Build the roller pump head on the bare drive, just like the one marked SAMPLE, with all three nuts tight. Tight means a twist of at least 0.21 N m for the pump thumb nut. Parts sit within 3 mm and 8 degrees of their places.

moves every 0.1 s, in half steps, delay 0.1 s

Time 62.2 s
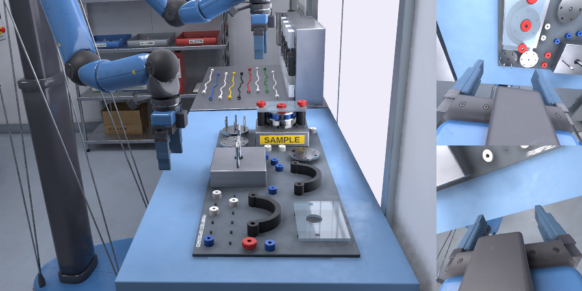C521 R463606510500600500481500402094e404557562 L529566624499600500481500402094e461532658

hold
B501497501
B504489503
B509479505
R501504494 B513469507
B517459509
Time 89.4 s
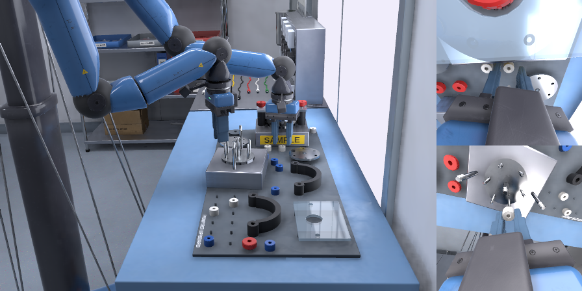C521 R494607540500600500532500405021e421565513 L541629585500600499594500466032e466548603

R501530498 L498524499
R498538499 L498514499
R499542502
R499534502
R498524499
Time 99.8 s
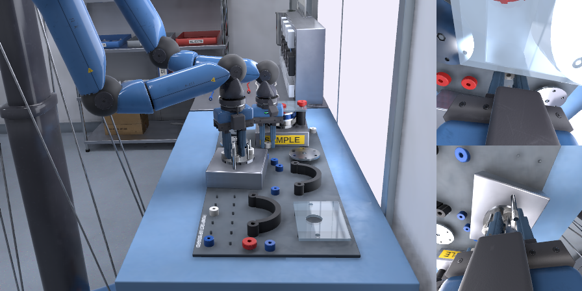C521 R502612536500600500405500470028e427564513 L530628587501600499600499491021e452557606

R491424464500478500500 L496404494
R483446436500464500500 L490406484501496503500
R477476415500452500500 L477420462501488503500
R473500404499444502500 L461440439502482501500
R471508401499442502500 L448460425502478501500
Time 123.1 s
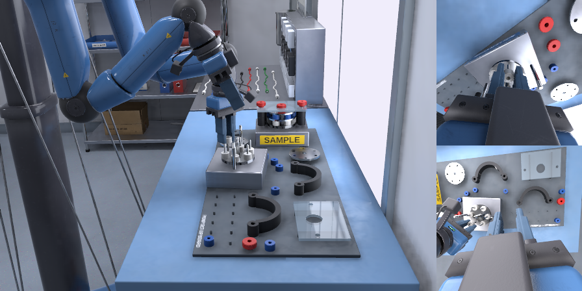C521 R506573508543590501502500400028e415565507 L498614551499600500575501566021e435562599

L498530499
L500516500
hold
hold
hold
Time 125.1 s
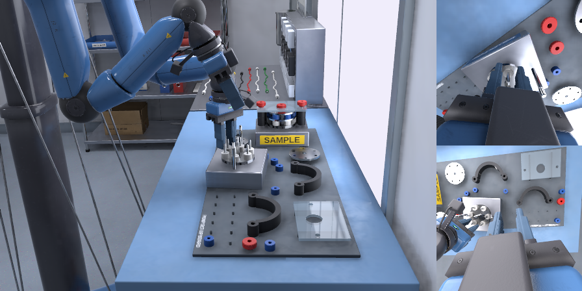C521 R506573508543590501502500400028e415565507 L498609551500600499575501566028e434562600

L504428502503508499500
L511442505503520499540
L526466511500542500540
L543488517500568500540
L552502521500582500540
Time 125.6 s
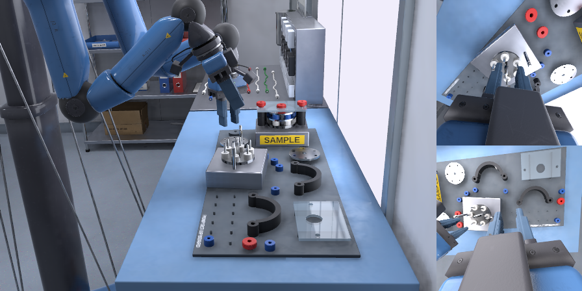C521 R506573508543590501502500400028e415565507 L503599553501600499592499539029e439560597

L553504524500584500540
L550506525500584500540
L551506523500586500536
L552504521501586498500
L552504521501584498500
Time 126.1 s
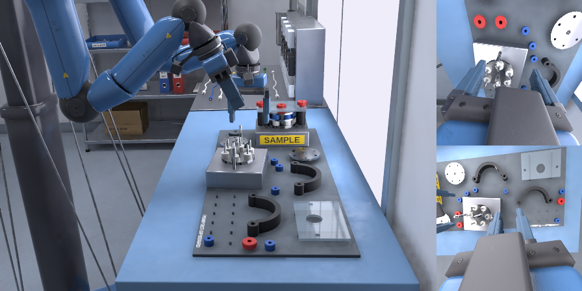C521 R506573508543590501502500400028e415565507 L517600559500600499592500460094e448557597

L552504521500584500500
L549504522500586500500
L551504523501586498500
L552504521501584498500
L552504521500584500500
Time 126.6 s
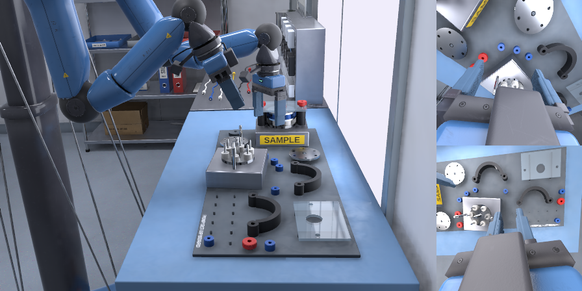C521 R506573508543590501502500400028e415565507 L531602565500600500534500406094e458552596

L549504522500586500500
L551504523501586498500
L551506523501584498500
L547522518496574489500
L541546511490560479500
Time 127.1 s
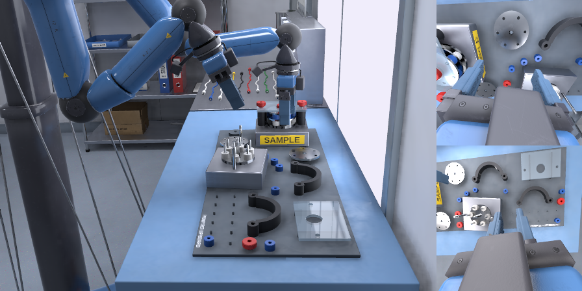C521 R506573508543590501502500400028e415565507 L545605572502600498458499409094e468545597

L529570505484538470500
L516586499478514463500
L504580497481502471500
L499560497
L499534497
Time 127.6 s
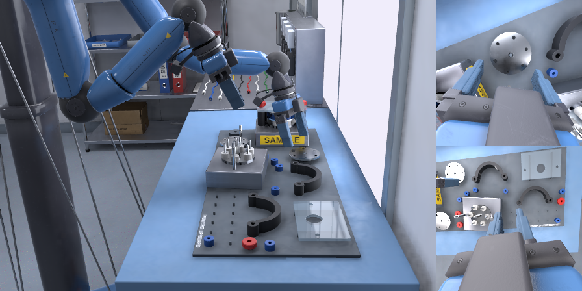C521 R505573509543590501502500400028e415565507 L550624572523596483443500418094e461552602

L501512498
hold
hold
L497516501
L500532500
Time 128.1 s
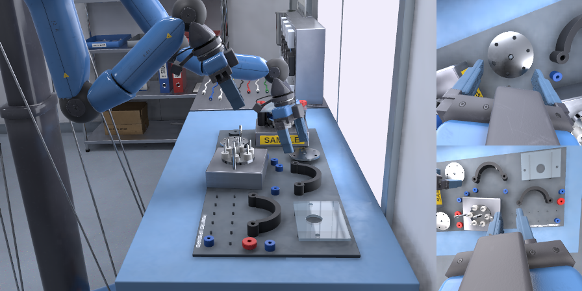C521 R506573508543590501502500400028e415565507 L550628572524596483443500418094e461551602

L510528494
L520516486
L527506482
L523502485
L513498491
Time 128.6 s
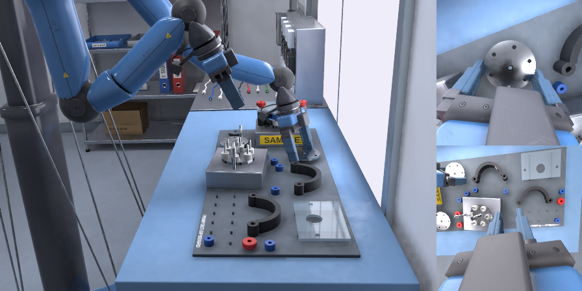C521 R506573508543590501502500400028e415565507 L555632569524596483443500418094e470544599

hold
hold
L497498501500500500489
L500500500
hold
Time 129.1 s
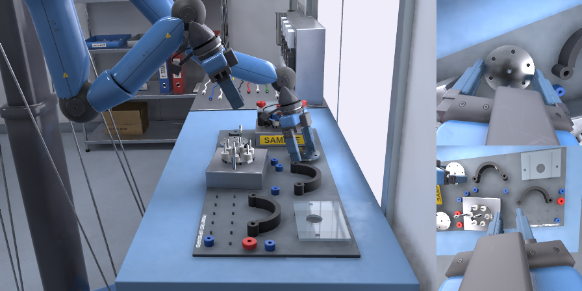C521 R506573509543590501502500400028e415565507 L555632568524596483443500418093e471543598

hold
hold
hold
R502502501500500500504 L500496500
R508520502500502504500 L500480500
R516542503501502512500 L499460497
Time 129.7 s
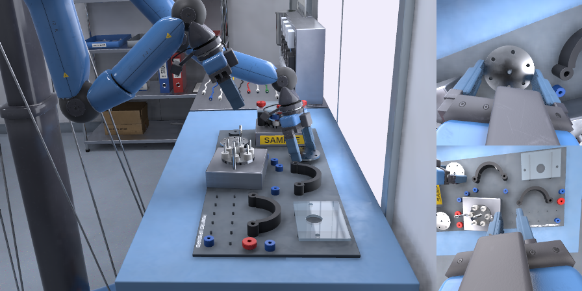C521 R506574509543590501502500400028e416565507 L555631568523596483443500418091e470544599

R528568507501502516500 L491436496
R536588509501504521500 L478418489500502500500
R538598510502506523500 L453426477500504500500
R539600510501506525500 L428444465500506500500
R539600510499506524500 L412460457500508500500
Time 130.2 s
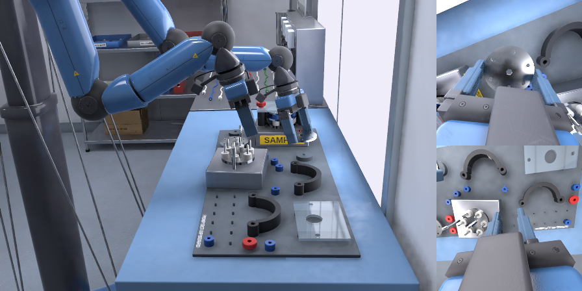C521 R515596511525597501497501400032e426563508 L548614565524596483442500419091e456554600

R539598510500506522500 L410466456500508500500
R538594510500506522500 L412470457500508500500
R538590510500506522500 L414470458499508502500
R528574507501504516500 L414470458499508502500
R518556504500502509500 L415470456500508500500
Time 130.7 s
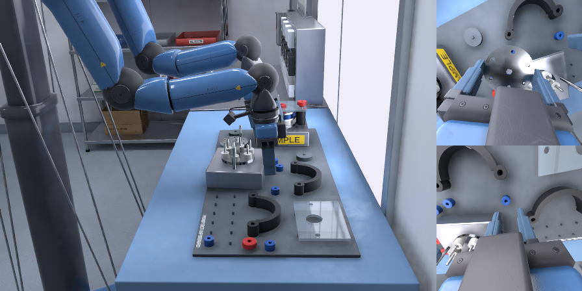C521 R525622513503600500492500400032e446557509 L524605553522596482436500423091e439561601

R508530502 L412472457500508500500
R502506501500500500500 L416480458499508502500
R497498501 L441504471
L474528489500502500500
L494526499
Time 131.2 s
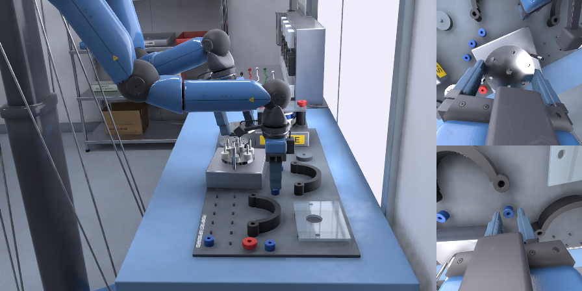C521 R527628513500600500491500400032e449555510 L504603544521596481431501427091e430563602

L500512500
hold
hold
hold
hold
